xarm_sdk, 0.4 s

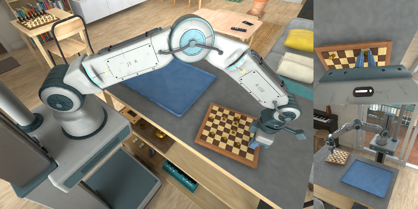R 439 -527 38, 0 0 -100, -98 -20 0, 11. Base. Camera -40 -448 637, 50 44 -74, 64 -77 -3
arm.set_servo_cartesian([438.6, -527.5, 37.5, 180.0, -0.1, -78.7])
arm.set_gripper_position(81)
base.move(0.0, 0.0, 0.0)

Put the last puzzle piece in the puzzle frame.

arm.set_servo_cartesian([438.8, -526.6, 36.3, 180.0, -0.1, -78.7])
arm.set_gripper_position(197)
